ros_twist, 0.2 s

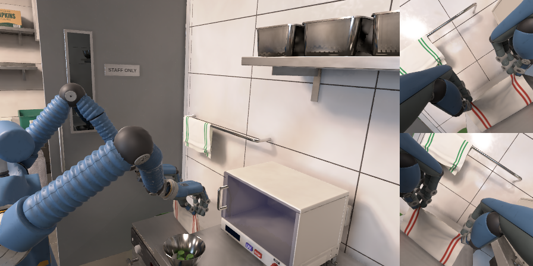R 770 -124 178, 40 4 -92, 91 8 40, 0, tips 27 63 198, 38 84 200, 7 80 200, -22 80 194. L 771 86 178, 40 -3 -92, -91 8 -40, 0, tips 27 -64 198, 39 -85 201, 7 -82 199, -22 -81 194. Camera 90 -1157 859, 54 81 -23, 84 -54 4

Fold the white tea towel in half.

right_twist: {linear: {x: -0.139, y: 0.003, z: -0.140}, angular: {x: 0.03, y: -0.17, z: -0.01}}
right_gripper: {position: 0.000}
right_thumb: {thumb_x: 0.000, thumb_y: 0.000, thumb_z: 0.000}
right_index: {index_x: 0.000, index_y: 0.000, index_z: 0.000}
right_middle: {middle_x: 0.000, middle_y: 0.000, middle_z: 0.000}
right_ring: {ring_x: 0.000, ring_y: 0.000, ring_z: 0.000}
left_twist: {linear: {x: -0.141, y: 0.003, z: -0.139}, angular: {x: -0.05, y: -0.19, z: -0.02}}
left_gripper: {position: 0.000}
left_thumb: {thumb_x: 0.000, thumb_y: 0.000, thumb_z: 0.000}
left_index: {index_x: 0.000, index_y: 0.000, index_z: 0.000}
left_middle: {middle_x: 0.000, middle_y: 0.000, middle_z: 0.000}
left_ring: {ring_x: 0.000, ring_y: 0.000, ring_z: 0.000}
